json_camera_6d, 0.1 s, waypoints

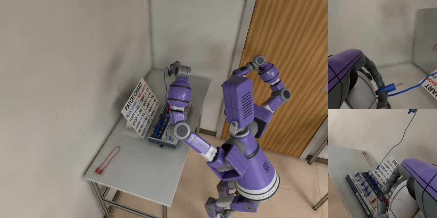R 489 -173 1663, -25 73 63, -93 0 -37, 10, tips 18 29 107, 17 65 108, 7 44 74, -10 40 66. L 25 -215 1406, -68 10 72, -54 60 -59, 1, tips 18 -35 107, 20 -56 108, 7 -45 63, -11 -43 56. Base. Camera 1466, -1 -71 -70
{"right": {"position": [0.489, -0.173, 1.663], "rotation": [0.273, 0.679, -0.682, -0.928, 0.000, -0.372], "gripper": 0.010, "thumb": [0.018, 0.029, 0.107], "index": [0.017, 0.065, 0.108], "middle": [0.007, 0.044, 0.074], "ring": [-0.010, 0.040, 0.066]}, "left": {"position": [0.025, -0.215, 1.406], "rotation": [0.487, 0.798, 0.355, -0.543, 0.595, -0.592], "gripper": 0.001, "thumb": [0.018, -0.035, 0.107], "index": [0.020, -0.056, 0.108], "middle": [0.007, -0.045, 0.063], "ring": [-0.011, -0.043, 0.056]}, "base": [0.000, 0.000, 0.000]}

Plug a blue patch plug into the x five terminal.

{"right": {"position": [0.489, -0.174, 1.664], "rotation": [0.277, 0.673, -0.686, -0.931, 0.011, -0.366], "gripper": 0.011, "thumb": [0.017, 0.029, 0.107], "index": [0.017, 0.065, 0.108], "middle": [0.006, 0.043, 0.074], "ring": [-0.010, 0.041, 0.065]}, "left": {"position": [0.025, -0.217, 1.408], "rotation": [0.492, 0.795, 0.354, -0.534, 0.597, -0.598], "gripper": 0.000, "thumb": [0.020, -0.043, 0.103], "index": [0.021, -0.048, 0.103], "middle": [0.007, -0.045, 0.063], "ring": [-0.011, -0.043, 0.056]}, "base": [0.000, 0.000, 0.000]}
